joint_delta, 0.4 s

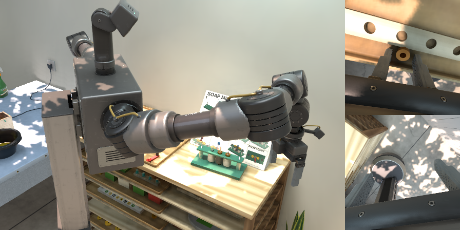R joints 120 42 -115 97 -83 21 141, 533 -353 372, 0 0 -100, 0 -100 0, 110. L joints 68 102 -145 116 -15 -21 124, 68 560 26, 0 0 -100, 63 -78 -1, 38. Torso joints 903. Base. Camera -66 -1075 1029, 27 84 -47, 95 -30 2

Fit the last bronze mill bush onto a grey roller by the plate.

R500498499497500501498500 L488492503499511499504500
